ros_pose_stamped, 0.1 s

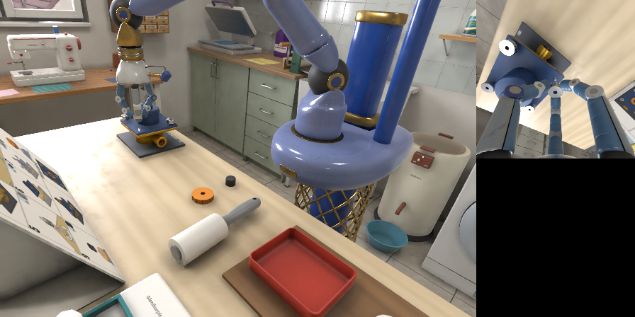R 500 -298 117, 0 0 -100, 99 14 0, 19, tips 0 -17 146, 15 8 146, -16 9 146. Base. Camera 801 448 410, -60 -64 -48, -75 65 6
pose: {position: {x: 0.4996, y: -0.2977, z: 0.1170}, orientation: {x: -0.657, y: -0.754, z: 0.000, w: 0.001}}
gripper: {position: 0.0191}
thumb: {thumb_x: 0.0000, thumb_y: -0.0175, thumb_z: 0.1461}
index: {index_x: 0.0145, index_y: 0.0080, index_z: 0.1460}
middle: {middle_x: -0.0161, middle_y: 0.0092, middle_z: 0.1457}
base: {forward: 0.0000, left: 0.0000, turn_left: 0.000}

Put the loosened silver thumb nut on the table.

gripper: {position: 0.0042}
thumb: {thumb_x: 0.0000, thumb_y: -0.0063, thumb_z: 0.1412}
index: {index_x: 0.0005, index_y: 0.0010, index_z: 0.1390}
middle: {middle_x: -0.0030, middle_y: 0.0003, middle_z: 0.1378}
base: {forward: 0.0000, left: 0.0001, turn_left: 0.000}
